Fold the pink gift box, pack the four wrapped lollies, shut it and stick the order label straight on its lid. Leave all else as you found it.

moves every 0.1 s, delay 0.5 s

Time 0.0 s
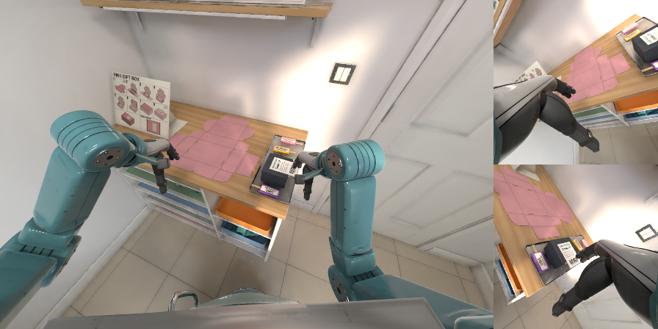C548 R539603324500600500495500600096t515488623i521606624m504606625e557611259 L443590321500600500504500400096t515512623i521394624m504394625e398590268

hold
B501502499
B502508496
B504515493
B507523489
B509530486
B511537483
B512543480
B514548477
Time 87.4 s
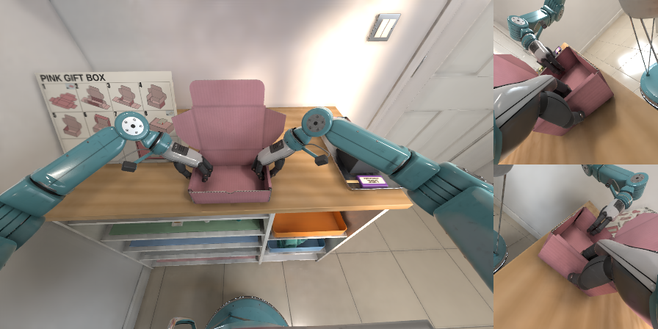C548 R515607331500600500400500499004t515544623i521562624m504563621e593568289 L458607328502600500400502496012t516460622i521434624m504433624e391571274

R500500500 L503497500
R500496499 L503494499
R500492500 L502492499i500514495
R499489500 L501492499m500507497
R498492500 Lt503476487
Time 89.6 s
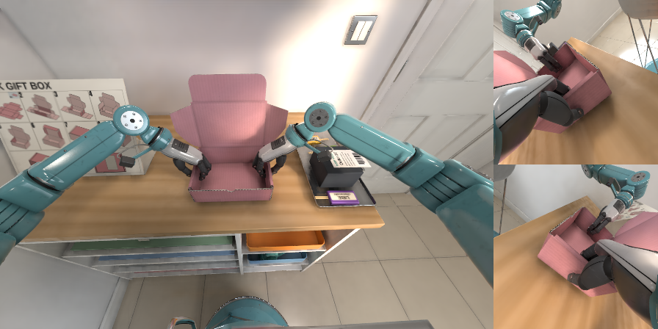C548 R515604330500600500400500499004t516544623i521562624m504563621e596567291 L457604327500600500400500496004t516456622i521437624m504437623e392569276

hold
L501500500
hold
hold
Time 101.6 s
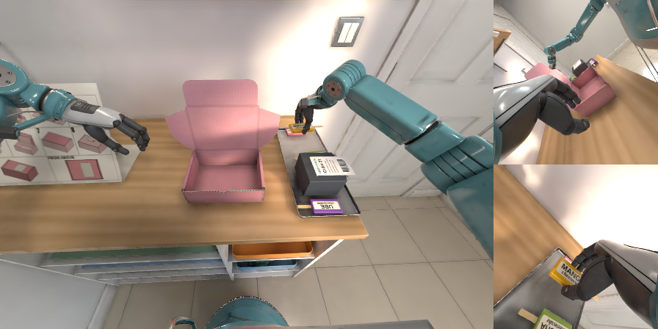C548 R547589374500600500488500599041t515518624i521573625m504574625e593556293 L423575328525597503404525489036t515479624i521428625m504427625e376559263

R492490456499478500500e524494481
R487495462499474500500
R484498466499472500500
R483498468499471500500
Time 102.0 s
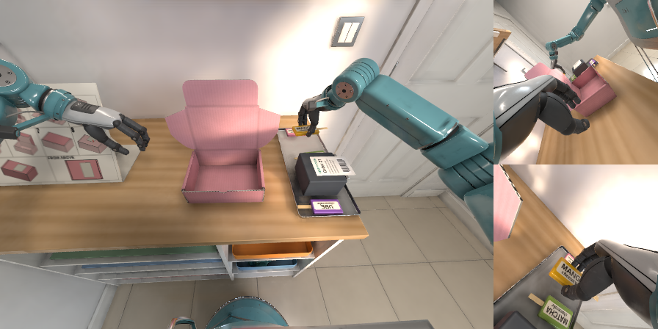C548 R548584362500600500480500598041t515518624i521573625m504574625e603556287 L423575328525597503404526489036t515479624i521428625m504427625e376559263

R482499469499471500500
R478500470499472501500
R470500472499473501500
R461500476500474500500
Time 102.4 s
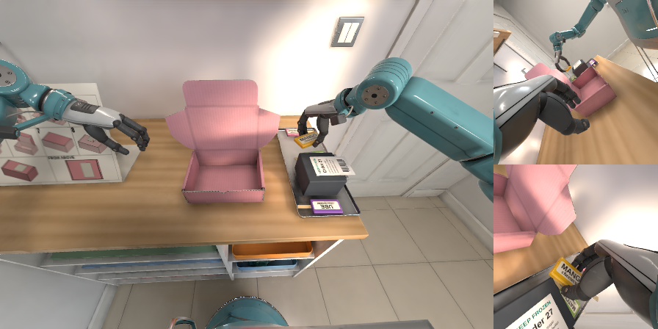C548 R543582345500600501447500585041t515518624i521573625m504574625e611555280 L423575328525597503404526489036t515479624i521428625m504427625e376559263

R453501484500478500500
R448501491499482500500
R446502495499485500500e461501528
R445503496500486500500e459500525
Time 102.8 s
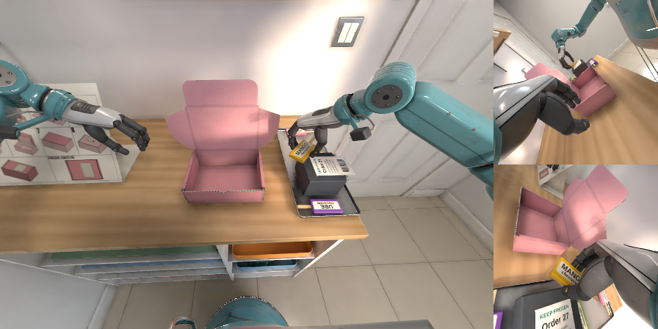C548 R534581332500600500418500557041t515518624i521573625m504574625e610556280 L423575328525597503404525489036t515479624i521428625m504427625e376559263

R445503496500487501500e456500522
R445503496500487501500
R444503496500487500500
R445505496501487500500
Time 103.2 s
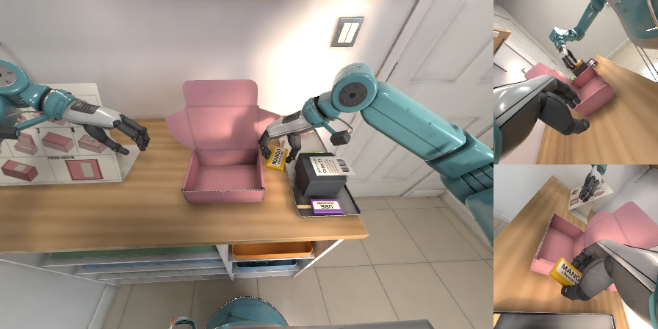C548 R513582327500600500405501531041t515518624i521573625m504574625e596557291 L423575328525597503404525489036t515479624i521428625m504427625e376559263

R452513497501488501500
R462522499501491501500
R477532502500495501500
R491539504
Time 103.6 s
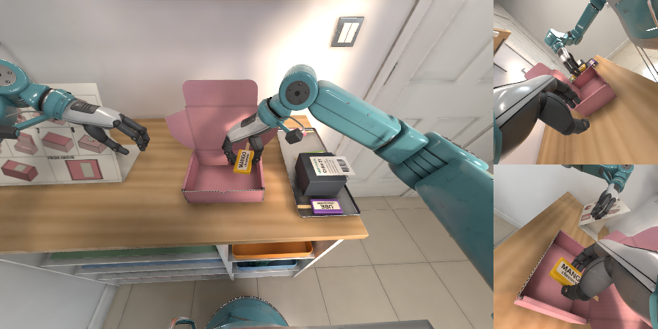C548 R489583325501600499401501511041t515518624i521573625m504574625e576557300 L423575328525597503404525489036t515479624i521428625m504427625e376559263

R500541504
R502537503501500500500
R501529502
R500520501
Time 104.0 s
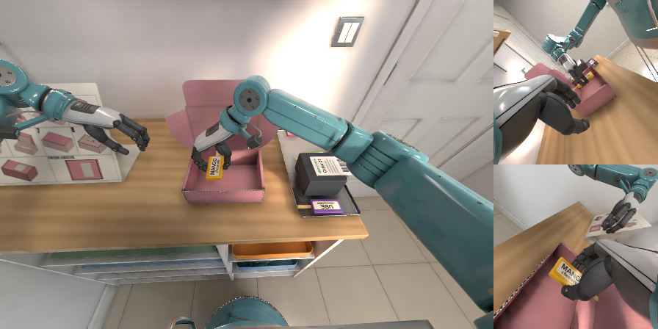C548 R473592325500600500400500498041t515518624i521573625m504574625e560561301 L423575328525597503404525489036t515479624i521428625m504427625e376559263

R500511500
hold
hold
Rt501515498i499490499m501494499
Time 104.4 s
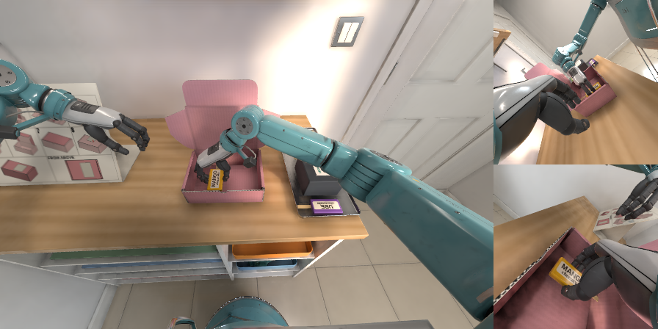C548 R472608326500600500400500497041t515518624i521573625m504574625e560569299 L423575328525597503404525489036t515479624i521428625m504427625e376559263

Rt500505500i500497500m500498500
Rt500499500i500501500m500501500
Rt500499500
R500500500t500499500i500502500m500502500
Rt500498500i500502500m500503500
Rt500497500i500504500m500504500
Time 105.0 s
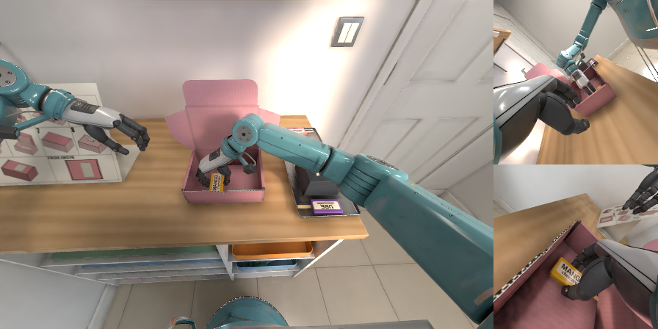C548 R472610326500600500400500497042t515517625i521573625m504574625e560570298 L423575328525597503404525489036t515479624i521428625m504427625e376559263

Rt500497500
Rt500499500i500503500m500502500
hold
Rm500501500
hold
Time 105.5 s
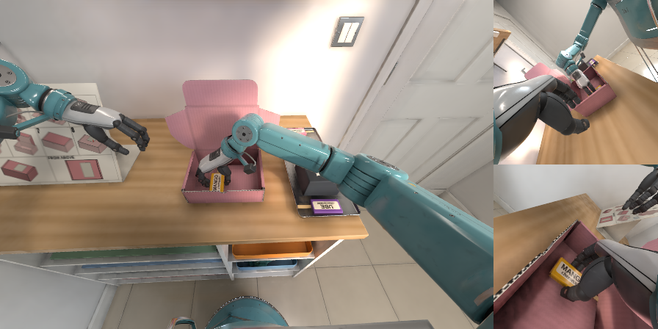C548 R473610326500600500400500497049t515514625i521577625m504578625e560570298 L423575328525597503404525489036t515479624i521428625m504427625e376559263

R500499500i500501500
Rt501501500
R500496499
R499478498e501486505
R499458497
R502448496
R508450496500501500500
